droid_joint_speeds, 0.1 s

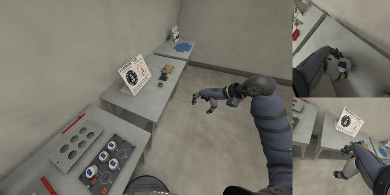R joints 19 49 7 126 70 -96 -2, 440 -301 324, 0 0 -100, 83 56 0, 62, tips 15 8 124, 24 85 125, 6 85 125, -10 40 66, -22 39 59. L joints 54 92 -148 60 124 -21 100, -14 792 32, 11 -10 -99, 76 -64 15, 47, tips 15 -15 125, 24 -78 126, 6 -77 126, -10 -40 66, -21 -39 60. Torso joints 856. Base. Camera 131 -3 719, 70 -3 -71, -4 -100 0

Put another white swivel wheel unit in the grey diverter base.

[0.01, 0.00, -0.01, -0.01, 0.00, 0.00, 0.00, 0.36, 0.000, 0.000, 0.000, 0.000, 0.000, 0.000, 0.000, 0.000, 0.000, 0.000, 0.000, 0.000, 0.000, 0.000, 0.000, 0.00, 0.00, 0.01, 0.00, -0.02, -0.01, 0.01, 0.67, 0.000, -0.016, -0.004, 0.000, 0.000, 0.000, 0.000, 0.000, 0.000, 0.000, 0.000, 0.000, 0.000, 0.000, 0.000, 0.000, 0.000, 0.000, 0.00]
